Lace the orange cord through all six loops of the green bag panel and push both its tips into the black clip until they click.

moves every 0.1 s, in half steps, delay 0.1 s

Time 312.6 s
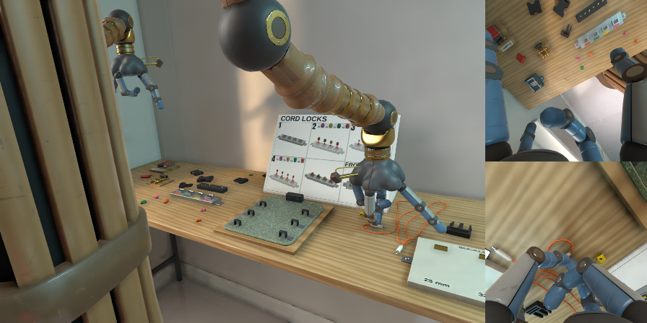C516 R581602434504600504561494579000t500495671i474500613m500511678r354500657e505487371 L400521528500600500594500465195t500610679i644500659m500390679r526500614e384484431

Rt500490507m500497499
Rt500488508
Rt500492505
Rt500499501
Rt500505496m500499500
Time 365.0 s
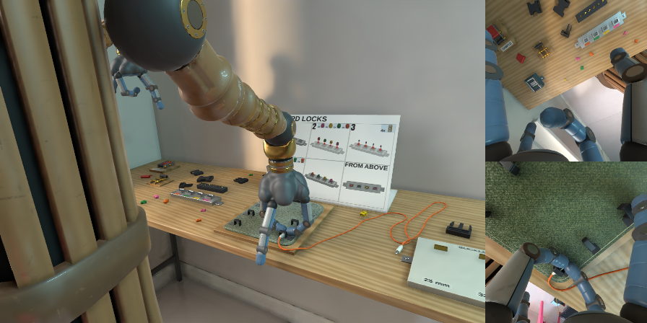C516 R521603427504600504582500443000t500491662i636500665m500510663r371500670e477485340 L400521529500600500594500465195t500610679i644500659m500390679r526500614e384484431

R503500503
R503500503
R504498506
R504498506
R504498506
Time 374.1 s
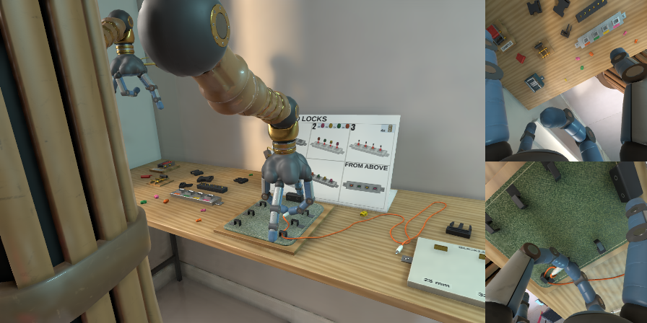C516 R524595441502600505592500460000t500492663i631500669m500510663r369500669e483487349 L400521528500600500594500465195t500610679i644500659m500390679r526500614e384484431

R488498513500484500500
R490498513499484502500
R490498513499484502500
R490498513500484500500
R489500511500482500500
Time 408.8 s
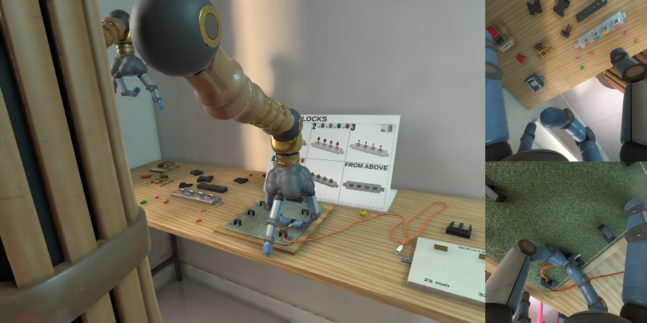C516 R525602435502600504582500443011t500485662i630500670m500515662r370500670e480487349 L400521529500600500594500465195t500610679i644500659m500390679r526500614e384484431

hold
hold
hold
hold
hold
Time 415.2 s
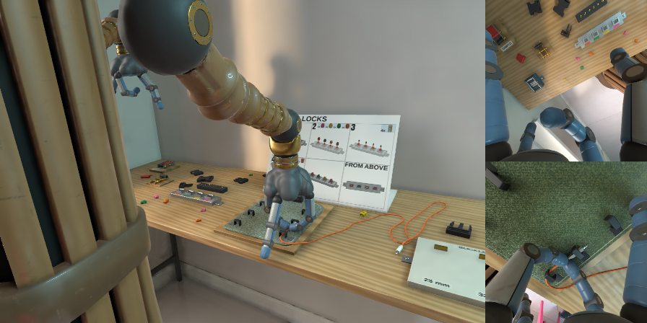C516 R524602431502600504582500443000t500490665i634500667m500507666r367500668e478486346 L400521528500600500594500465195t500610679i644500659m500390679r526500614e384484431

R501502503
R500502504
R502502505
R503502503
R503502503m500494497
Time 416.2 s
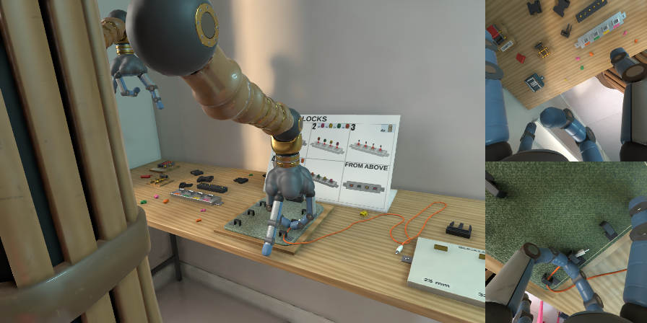C516 R525602434502600504582500443000t500490665i634500667m500506666r367500668e480487348 L400521529500600500594500465195t500610679i644500659m500390679r526500614e384484431

hold
hold
hold
hold
hold
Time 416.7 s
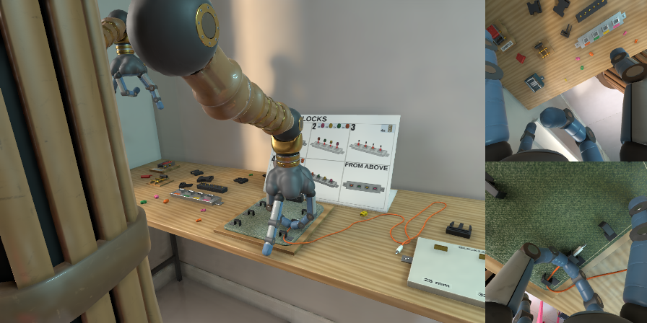C516 R525602434502600504582500443000t500490665i634500667m500506666r367500668e480487348 L400521529500600500594500465195t500610679i644500659m500390679r526500614e384484431

hold
hold
hold
hold
hold
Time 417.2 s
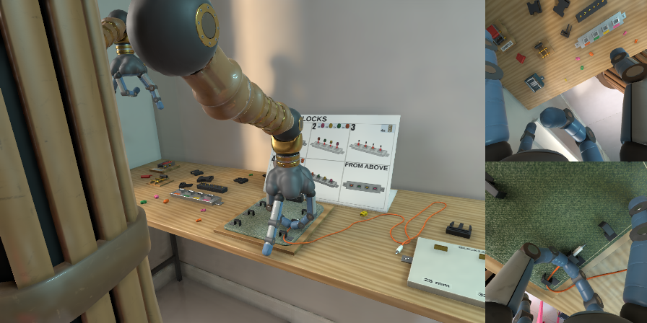C516 R525602434502600504582500443000t500490665i634500667m500506666r367500668e480487348 L400521529500600500594500465195t500610679i644500659m500390679r526500614e384484431

hold
hold
hold
hold
hold
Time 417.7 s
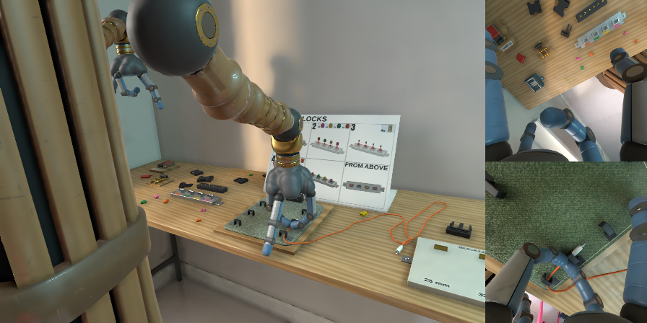C516 R525602434502600504582500443000t500490665i634500667m500506666r367500668e480487348 L400521529500600500594500465195t500610679i644500659m500390679r526500614e384484431

hold
hold
hold
hold
R498502499
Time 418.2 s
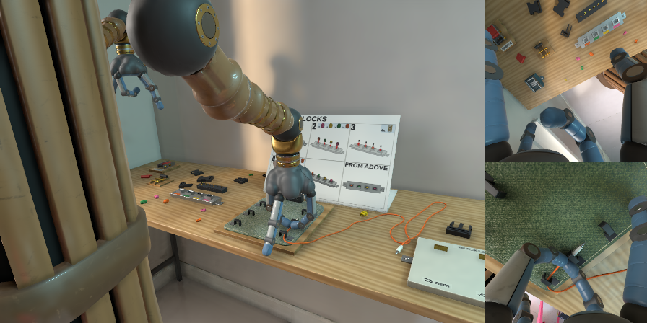C516 R525602434502600504582500443000t500490665i634500667m500506666r367500668e480487348 L400521529500600500594500465195t500610679i644500659m500390679r526500614e384484431

hold
hold
R499502502
hold
R501500498
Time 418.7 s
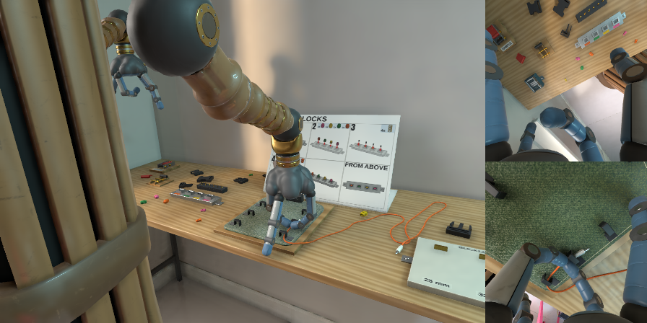C516 R525602434502600504582500443000t500490665i634500667m500506666r367500668e480487348 L400521528500600500594500465195t500610679i644500659m500390679r526500614e384484431

R499500497
hold
hold
hold
hold
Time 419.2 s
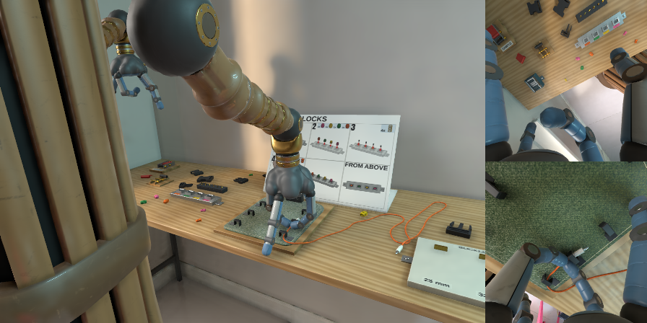C516 R525602434502600504582500443000t500490665i634500667m500506666r367500668e480487348 L400521529500600500594500465195t500610679i644500659m500390679r526500614e384484431

hold
Rt500505496i501500499m500496496r492500493
Rt500500497i505500496m500502497r491500493
Rt500494497i510500493m500509497r493500494
Rt500492499i509500493m500511498
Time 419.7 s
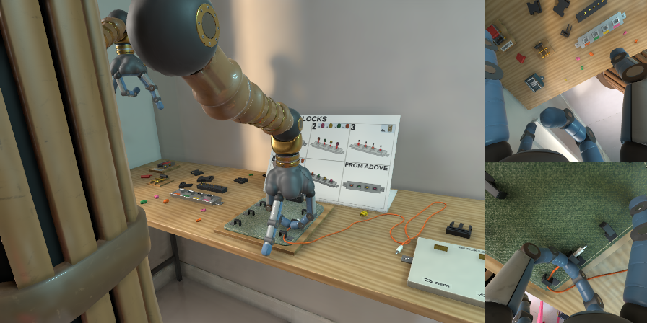C516 R525602434502600504582500443000t500490665i635500666m500507665r364500666e480487348 L400521529500600500594500465195t500610679i644500659m500390679r526500614e384484431

Rt500492500i507500494m500510499r494500494
R501500498t500496500r494500494
Rt500499500i505500496r495500496
Ri505500496
hold
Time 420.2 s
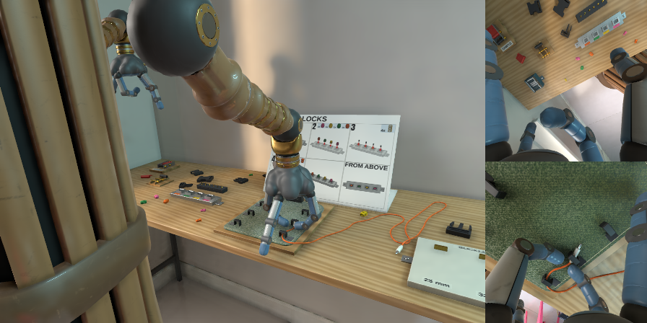C516 R525603434502600504582500443018t500481663i641500662m500518662r355500658e480487348 L400521529500600500594500465195t500610679i644500659m500390679r526500614e384484431

hold
hold
hold
hold
hold
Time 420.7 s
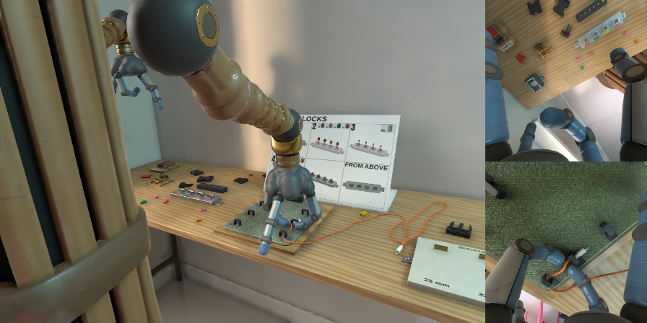C516 R525602434502600504582500443018t500482663i646500658m500519662r354500658e480487348 L400521529500600500594500465195t500610679i644500659m500390679r526500614e384484431

hold
hold
hold
hold
hold
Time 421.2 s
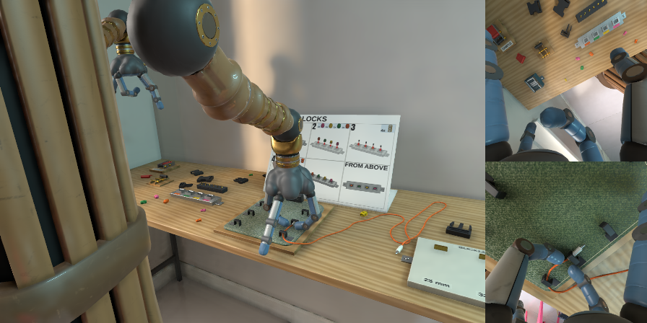C516 R525602434502600504582500443018t500482663i646500658m500519662r354500658e480487348 L400521529500600500594500465195t500610679i644500659m500390679r526500614e384484431

R500496500
R500492500
R502486501497498501500
R504484501
R506486507
R507488509
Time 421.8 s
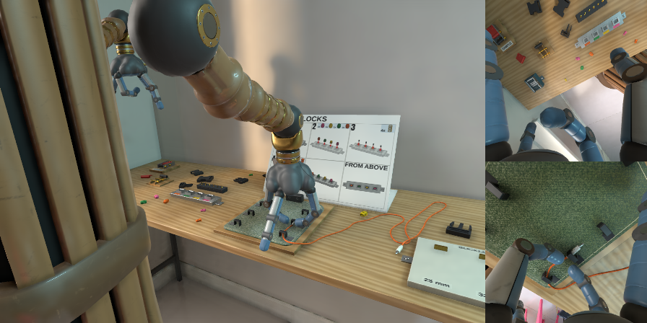C516 R525600435502600503582500443018t500482663i646500658m500519662r354500658e480487348 L400521528500600500594500465195t500610679i644500659m500390679r526500614e384484431

R508492512499500502500
R510498513
R510500513
R510500513497500501500
R510502513
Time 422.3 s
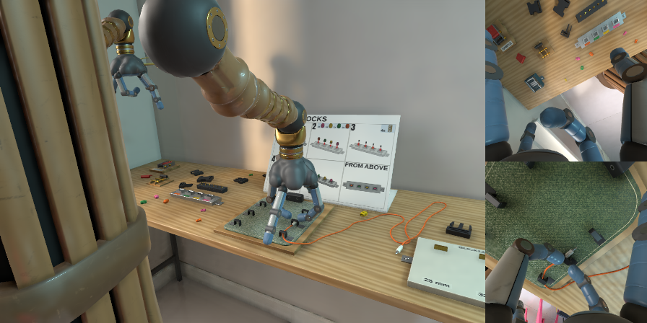C516 R528599438501600502582500443018t500482663i646500658m500519662r354500658e482487352 L400521529500600500594500465195t500610679i644500659m500390679r526500614e384484431

R508504512
R505508509499500502500
R503512503
R502512501499500502500
R501508498
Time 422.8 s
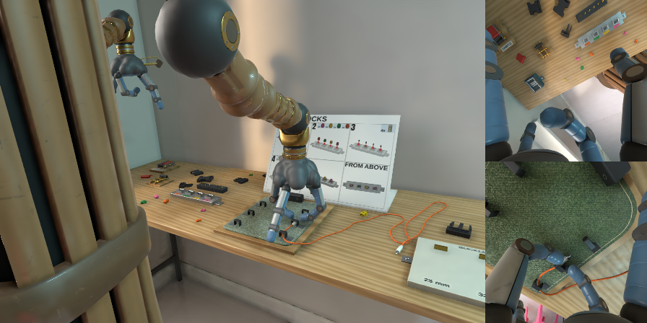C516 R530601441500600500582500443018t500482663i646500658m500519662r354500658e486488356 L400521529500600500594500465195t500610679i644500659m500390679r526500614e384484431

R501502498
hold
hold
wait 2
R498502499
hold
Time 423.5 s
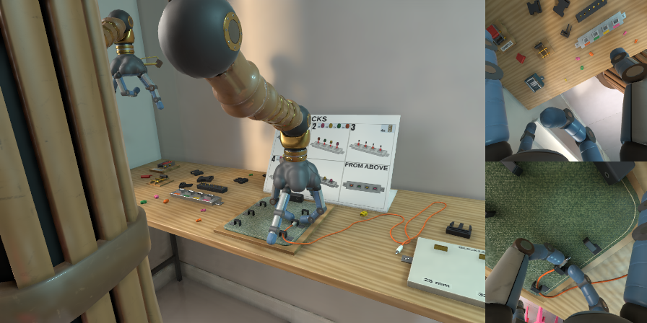C516 R530602441499600500582501443018t500482663i646500658m500519662r354500658e486488357 L400521528500600500594500465195t500610679i644500659m500390679r526500614e384484431

R498502499
hold
R499502497
hold
R498500499
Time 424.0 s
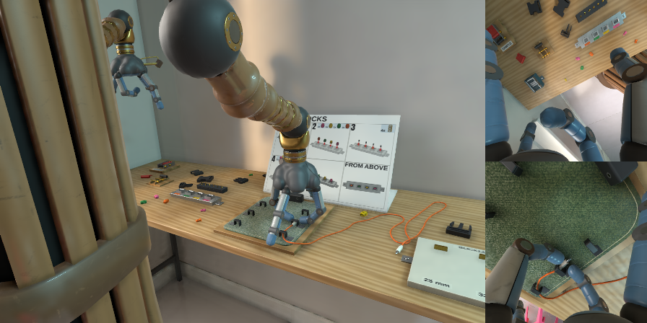C516 R530603441499600500582501443018t500482663i646500658m500519662r354500658e487488357 L400521529500600500594500465195t500610679i644500659m500390679r526500614e384484431

R498500499
hold
hold
Rt500503500m500498501
Rt500505500m500496501
Rt500505500m500495500
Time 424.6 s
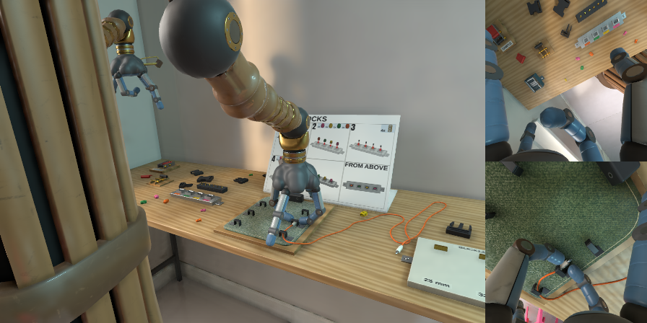C516 R529603441499600500582501443015t500483663i646500658m500518663r354500658e487488357 L400521529500600500594500465195t500610679i644500659m500390679r526500614e384484431

Rt500505500m500495500
Rt500505500m500495500
Rt500505500m500495500
Rt500505500m500495500
Rt500501499m500498498r501500501
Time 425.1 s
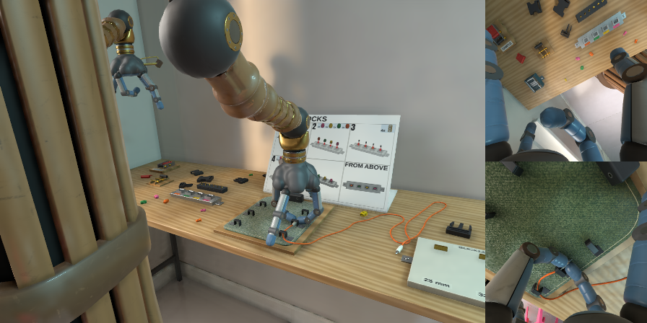C516 R529603441499600500582501443002t500491664i646500658m500512664r354500658e487488357 L400521528500600500594500465195t500610679i644500659m500390679r526500614e384484431

Rt500501498i497500503m500497497r505500505
Ri495500504r507500506
Ri495500505r505500504
Ri495500504m500498498r503500502
Ri494500504
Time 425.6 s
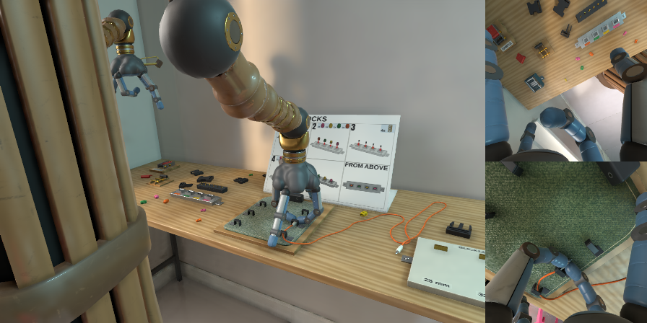C516 R529603441499600500582501443001t500490663i641500662m500511663r363500665e487488357 L400521529500600500594500465195t500610679i644500659m500390679r526500614e384484431

hold
Ri495500504
hold
hold
R501500498
R502500501i498500501r496500497
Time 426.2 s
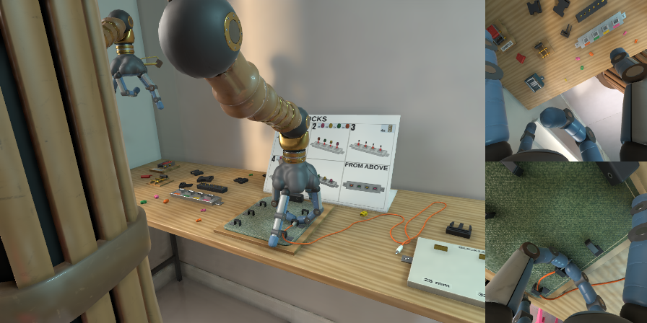C516 R529603441500600500582501443001t500490663i637500665m500511662r365500667e487488357 L400521528500600500594500465195t500610679i644500659m500390679r526500614e384484431

R504498501
R503496503i498500501m500498499
R503496503498502499500i497500502
R505498504498504499500i497500502
R505498504
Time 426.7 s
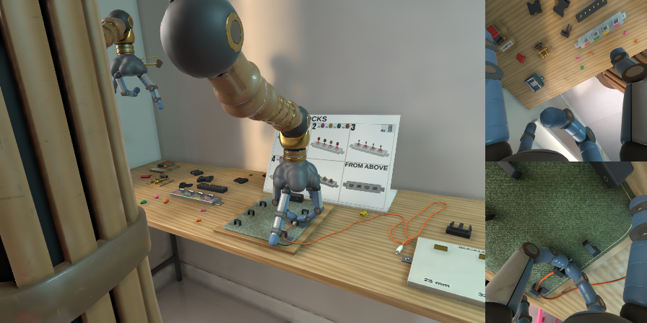C516 R530602442500600500582500443001t500491663i635500666m500511662r363500666e487488358 L400521529500600500594500465195t500610679i644500659m500390679r526500614e384484431

R505498504499504502500
R505500504
R505500504500504500500
R506500507500504500500
R506500507499506502500
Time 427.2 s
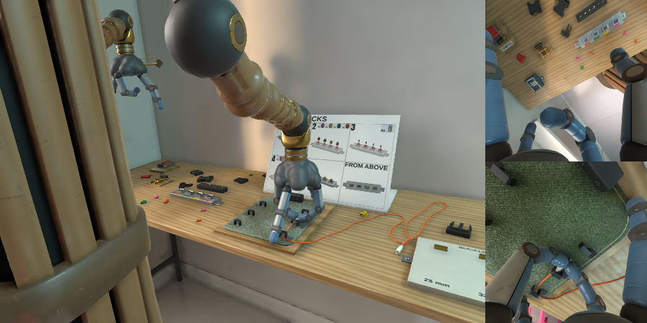C516 R531602444500600500580500441001t500491663i632499668m500511662r363500665e488488359 L400521528500600500594500465195t500610679i644500659m500390679r526500614e384484431

R506498507499508502500
R504498506499510502500
R503498503500510500500
R501500503498508499500
R502498505500508500500t500502498
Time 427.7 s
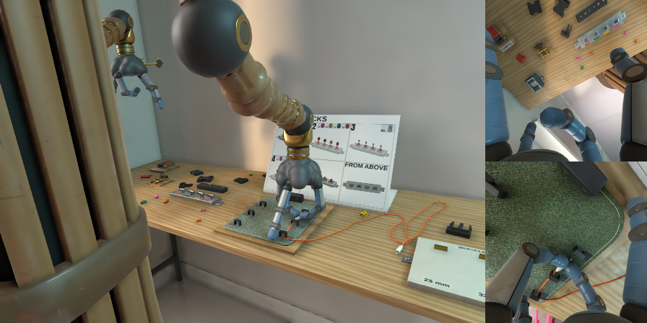C516 R533602446499600500576501435001t500491663i632500668m500511662r363500665e490488361 L400521529500600500594500465195t500610679i644500659m500390679r526500614e384484431

R504498506500506500500
R505498504500504500500
R505498504t500501499
R503498503
R501500503
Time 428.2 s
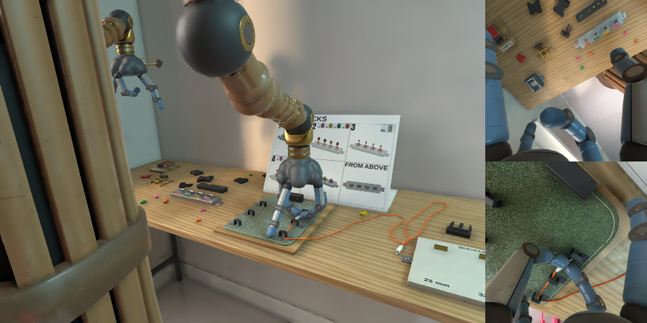C516 R534602448499600500572500431001t500491662i632500668m500511662r363500665e491488363 L400521529500600500594500465195t500610679i644500659m500390679r526500614e384484431

R500500500
hold
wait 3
R501500498
R500500500
R502500501
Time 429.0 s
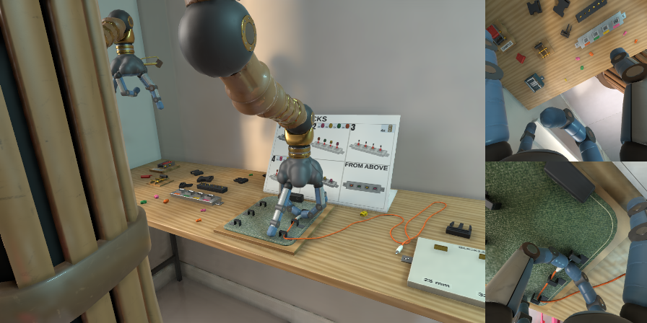C516 R534602448499600500573500431001t500491662i632500668m500511662r363500665e492488364 L400521528500600500594500465195t500610679i644500659m500390679r526500614e384484431

R502502501
hold
hold
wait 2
Rm500499500r499500499
R500498500t500500499m500499500r499500500
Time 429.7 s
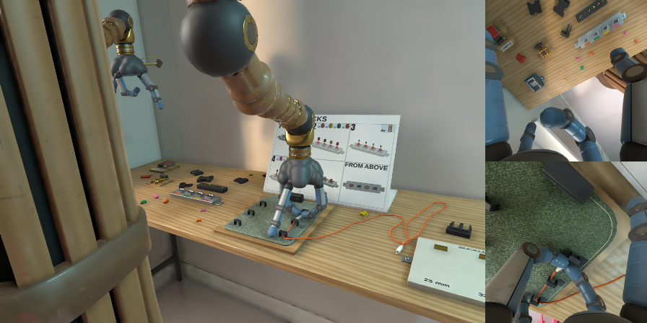C516 R534603449499600500573500431001t500491662i632500668m500511662r363500665e492488365 L400521529500600500594500465195t500610679i644500659m500390679r526500614e384484431

Rt500499500m500501500
Rt500498500m500502500r499500500
Rt500497500m500503500
Rt500495500i503500498m500504500r498500499
R501498498i508500494r496500496
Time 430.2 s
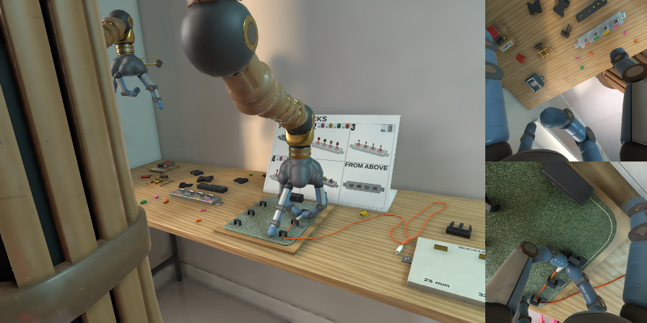C516 R534603449499600500573500431006t500488662i632500668m500513663r363500665e492488365 L400521529500600500594500465195t500610679i644500659m500390679r526500614e384484431

Ri510500492r494500495
Ri509500493r493500494
R499500497i507500495
Rr497500497
R498500495
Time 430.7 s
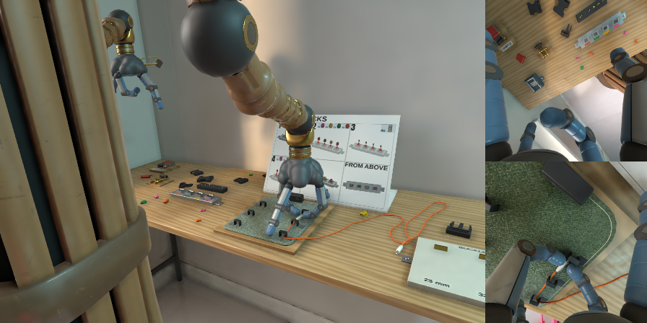C516 R534603449499600500573500431011t500485662i645500658m500516663r355500659e492488365 L400521529500600500594500465195t500610679i644500659m500390679r526500614e384484431

R496500494i500500499
R495500491
R493498491i501500499
R493498491
R494500493
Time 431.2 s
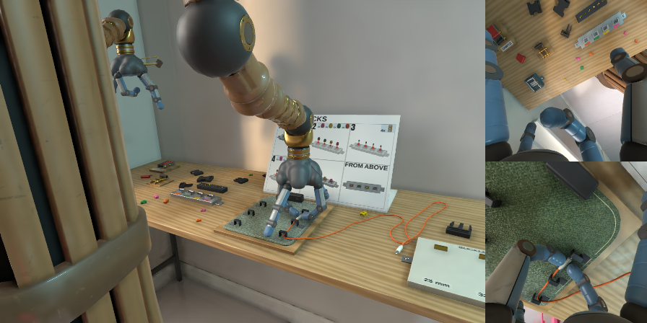C516 R533603448499600500573500431011t500485662i645500658m500516663r354500657e491488363 L400521529500600500594500465195t500610679i644500659m500390679r526500614e384484431

R496500494
R498500495
hold
R499498497
hold
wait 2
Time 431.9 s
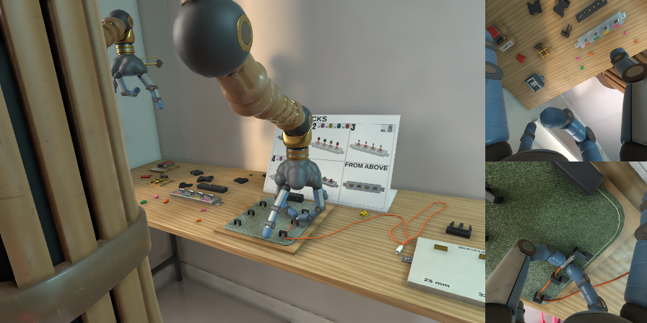C516 R532603446499600500573500431011t500485662i646500657m500516663r354500657e490488362 L400521529500600500594500465195t500610679i644500659m500390679r526500614e384484431

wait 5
R499500497
R498500495
R495498491
R493498491
R493498491
R493500491
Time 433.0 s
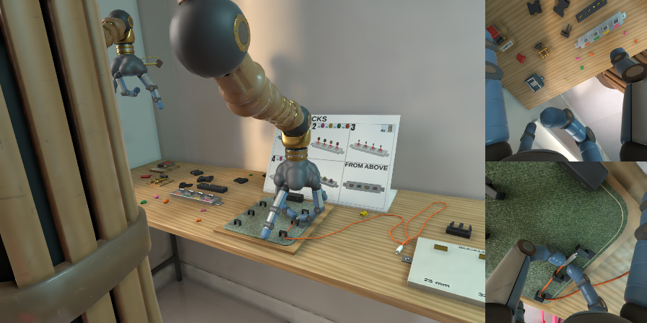C516 R531603445499600500573500431011t500485662i646500657m500516663r354500657e489488361 L400521529500600500594500465195t500610679i644500659m500390679r526500614e384484431

R493500491
R495498491
R497498492
R497500492
hold
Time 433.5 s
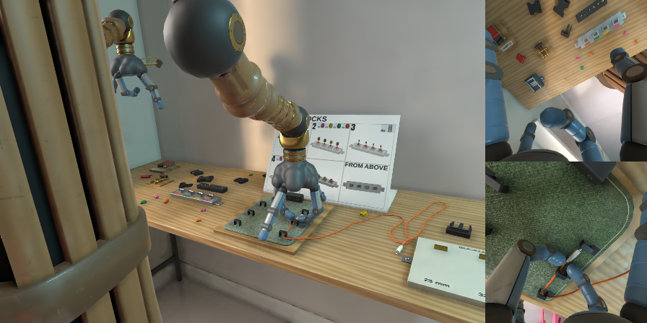C516 R530603443499600500573500431011t500485662i646500657m500516663r354500657e488488359 L400521529500600500594500465195t500610679i644500659m500390679r526500614e384484431

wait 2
Rt500504500m500495500
hold
Rt500504500m500495500
Rt500504501m500495500
Rt500504501m500495500
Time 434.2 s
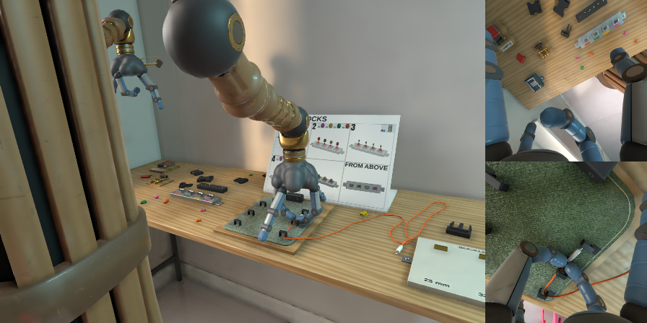C516 R530603443499600500573500431003t500489662i646500657m500511663r354500657e487488359 L400521529500600500594500465195t500610679i644500659m500390679r526500614e384484431

Rt500504500
Rt500502499i498500502m500497498r502500502
Rt500502498i494500505m500496497r506500505
Ri493500506r507500506
Ri494500505r507500506
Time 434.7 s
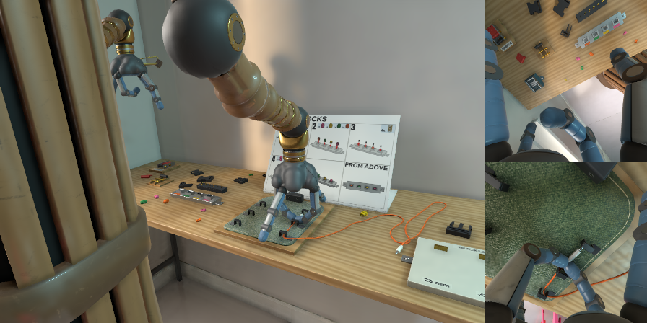C516 R529603443499600500573500431000t500492664i644500659m500508664r356500659e487488359 L400521529500600500594500465195t500610679i644500659m500390679r526500614e384484431

Ri494500504r506500504
Rr505500503
Ri496500503r503500502
hold
hold
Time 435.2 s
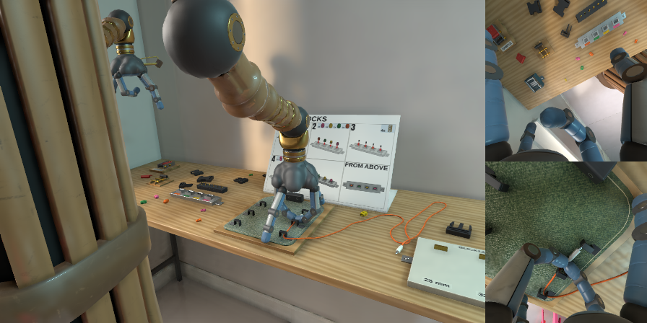C516 R530603443499600500573500431000t500491663i637500664m500508664r365500666e487488359 L400521529500600500594500465195t500610679i644500659m500390679r526500614e384484431

hold
hold
R497500497
hold
hold
hold
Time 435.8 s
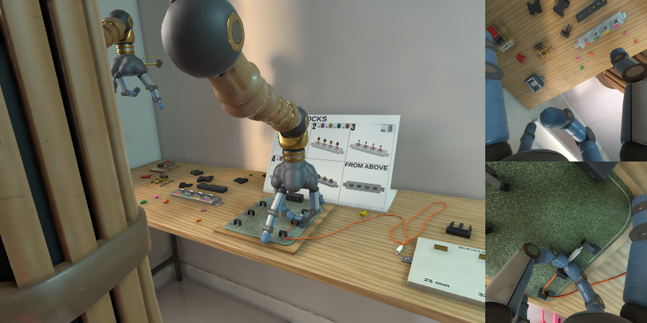C516 R529603443500600500573500431000t500491663i637500665m500508664r365500666e487488358 L400521529500600500594500465195t500610679i644500659m500390679r526500614e384484431

R500500500
hold
R502498501
R504498501
R506498502
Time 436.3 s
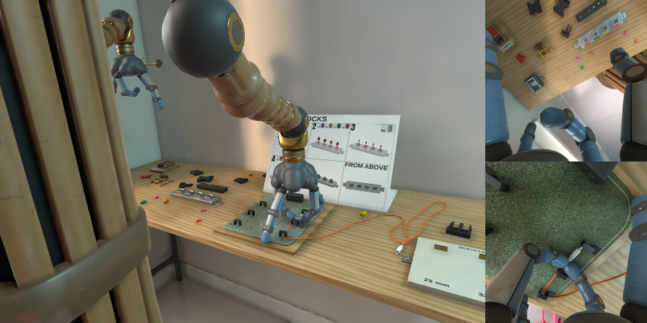C516 R529603443500600500573500431000t500491663i637500665m500508664r365500666e487488358 L400521528500600500594500465195t500610679i644500659m500390679r526500614e384484431

R506500502
R505500504
R505498504
R505498504
R505500504
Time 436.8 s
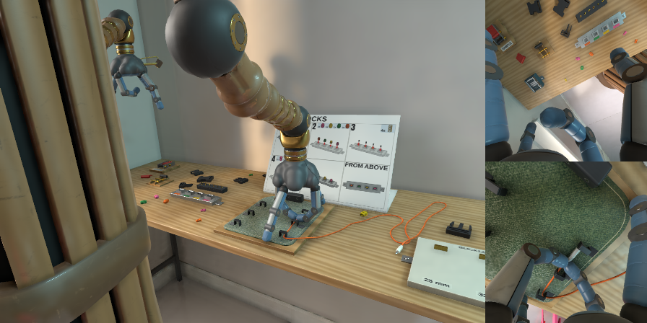C516 R531603444500600500573500431000t500491663i635500666m500508664r365500666e488488360 L400521528500600500594500465195t500610679i644500659m500390679r526500614e384484431

R506500502
R504498501
hold
hold
hold
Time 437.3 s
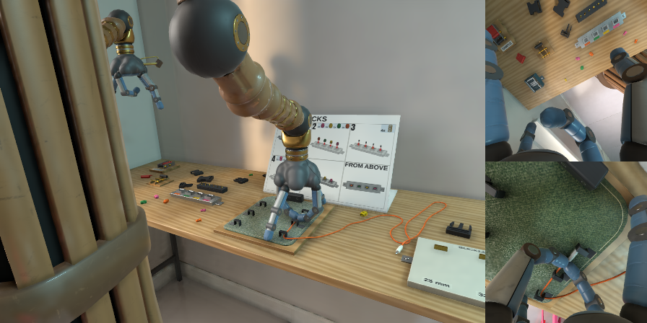C516 R531603445499600499573500431000t500492663i635500667m499508664r365500666e489488361 L400521528500600500594500465195t500610679i644500659m500390679r526500614e384484431

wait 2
R500496500
R501496498
R501498498500502500500r501500501
R503498497
R503498497500502500500
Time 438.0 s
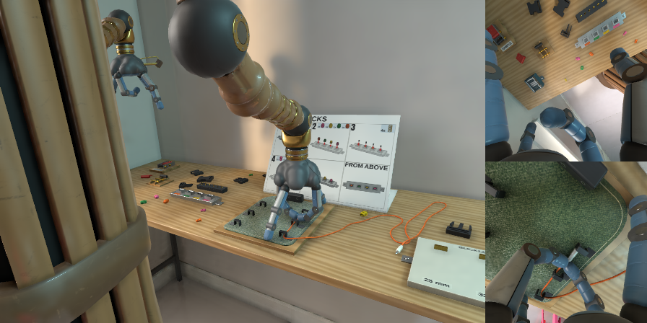C516 R531602445499600499572500431000t500492663i635500667m499508664r365500666e489488361 L400521529500600500594500465195t500610679i644500659m500390679r526500614e384484431

R501498496
R501498496
hold
hold
hold
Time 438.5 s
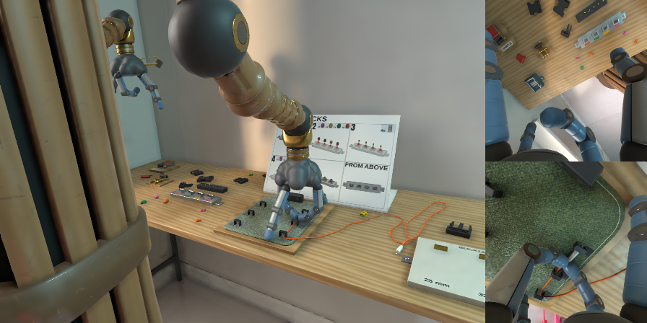C516 R532602444499600499572500430000t500492663i635500667m499508664r366500667e489488360 L400521529500600500594500465195t500610679i644500659m500390679r526500614e384484431

hold
R500500500
R501500503
R503498503
R503498503
R503500503
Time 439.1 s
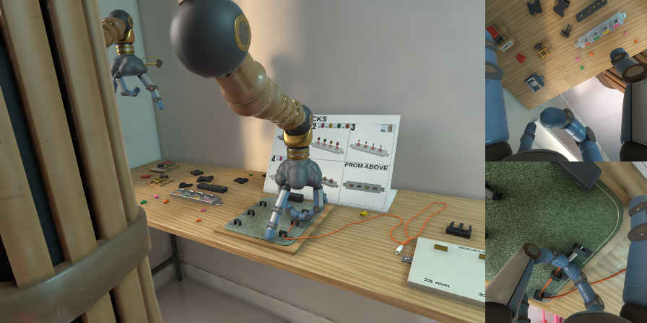C516 R533602445499600499572500430000t500492663i635500667m499508664r366500667e489488361 L400521529500600500594500465195t500610679i644500659m500390679r526500614e384484431

R500500504
R502498505
R502498505
R503498503
R503498503
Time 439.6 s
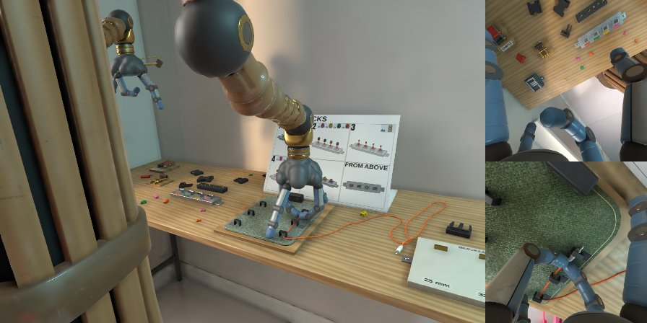C516 R533602447499600499572500430000t500492663i635500667m499508664r366500667e491488363 L400521529500600500594500465195t500610679i644500659m500390679r526500614e384484431

R504498506
R502500505
R503500503
R503500503
R503498503
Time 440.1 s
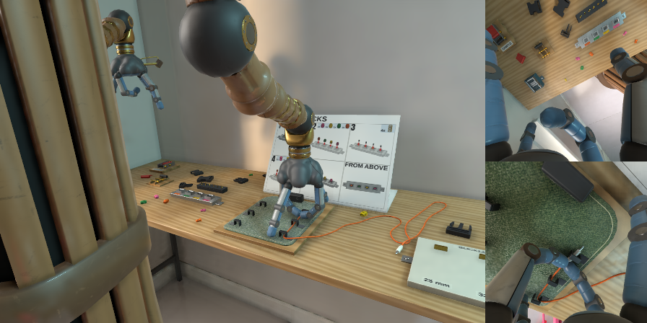C516 R534602449499600499572500430000t500492663i635500667m499508664r366500667e492488364 L400521529500600500594500465195t500610679i644500659m500390679r526500614e384484431

R503498503
R503498503
R503498503
R503498503
R501498503
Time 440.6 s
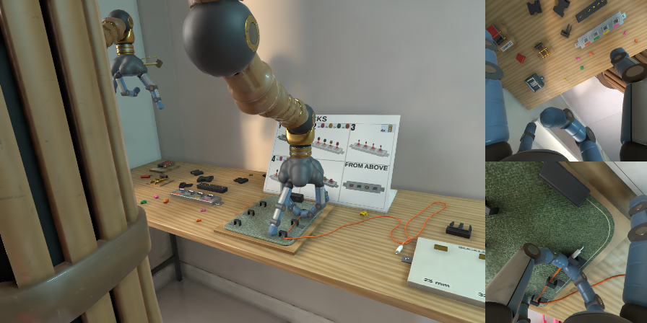C516 R535602450499600499572500430000t500492663i635500667m499508664r366500667e493488365 L400521528500600500594500465195t500610679i644500659m500390679r526500614e384484431

hold
hold
R503500499
Rt500500499i502500498m501499498r497500498
R501500498t500496499i508500494m501504499r492500494
